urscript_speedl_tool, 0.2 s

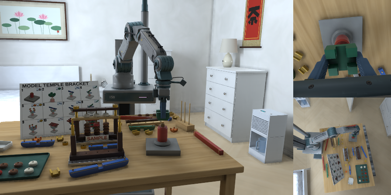R 75 288 1052, 0 100 0, 1 0 -100, 56. Base. Camera 1217, 0 20 98, 100 -1 0

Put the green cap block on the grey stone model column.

speedl(in_tool([0.007, 0.000, 0.038, 0.00, 0.00, 0.00]), a=5)
rq_move(140)
set_base([0.000, 0.000, 0.00])
